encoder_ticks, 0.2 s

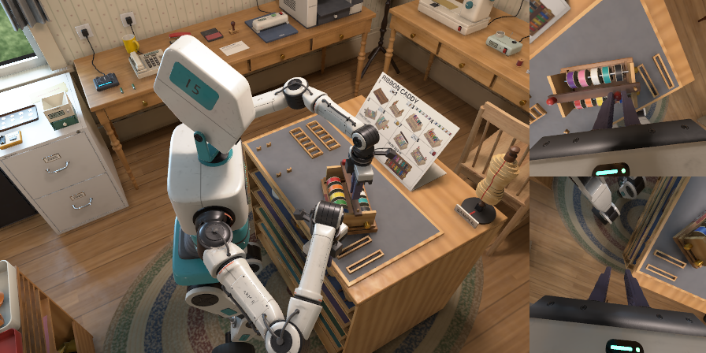R joints 80 63 -57 127 -78 112 117, 340 -271 193, 0 0 -100, 79 61 0, 32. L joints 105 6 -97 68 106 -91 59, 509 -2 175, 0 0 -100, -4 -100 0, 18. Torso joints 345. Base. Camera 174 -797 1212, 3 66 -75, 99 -11 -6
2964,2769,1402,3490,1160,3327,3379,32,3241,2113,944,2826,3250,1017,2724,18,345,0,0,2048

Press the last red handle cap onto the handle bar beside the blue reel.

2964,2768,1402,3490,1160,3327,3379,32,3229,2044,956,2762,3238,1013,2680,0,345,0,0,2048
